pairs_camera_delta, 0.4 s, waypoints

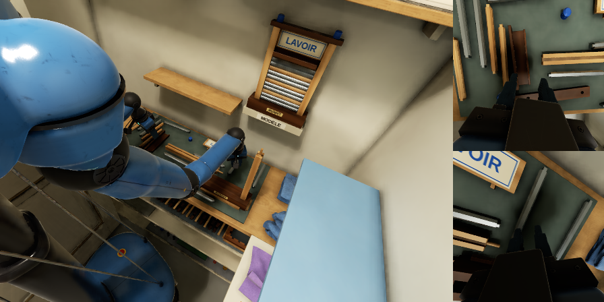R 49 61 1045, 5 55 83, 99 -16 5, 25. L -365 -87 1025, 7 49 87, 77 53 -36, 42. Base. Camera 1696, 15 -70 -70

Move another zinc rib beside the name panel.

R: position x=+71 y=+27 z=-3 rotation rx=+3.4 ry=+19.2 rz=+15.7 | L: position x=+0 y=+0 z=+0 | base forward=+0 left=+0 turn_left=+0.0
